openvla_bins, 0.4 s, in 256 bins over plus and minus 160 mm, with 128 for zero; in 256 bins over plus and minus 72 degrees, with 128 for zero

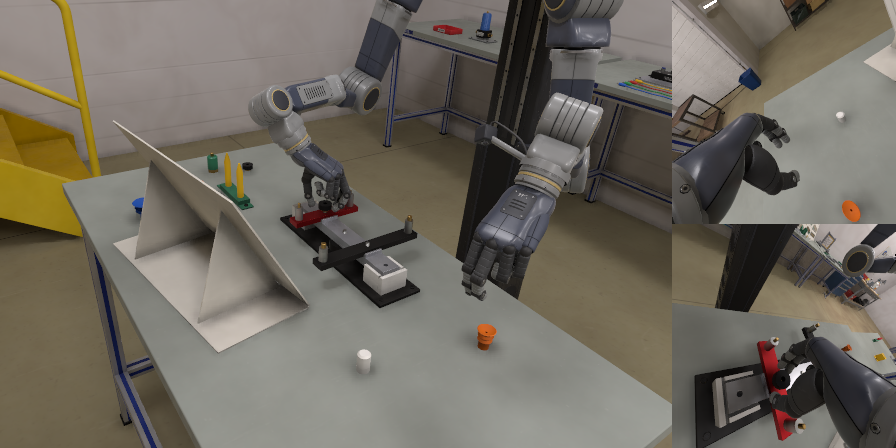R -26 -47 1185, -5 87 49, 99 12 -11, 37, tips 15 21 124, 23 72 125, 6 73 126, -10 40 66, -21 39 60. L 212 78 767, -5 87 50, 68 -34 65, 44, tips 15 -17 124, 23 -76 126, 6 -76 125, -10 -40 66, -21 -39 59. Base. Camera 635, 5 -87 -50

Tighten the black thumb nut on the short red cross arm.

128 128 127 131 56 87 97 128 128 128 128 128 128 128 128 128 128 128 128 128 128 128 128 128 128 128 128 128 118 128 128 128 128 128 128 128 128 128 128 128 128 128 128 128 128 128 128
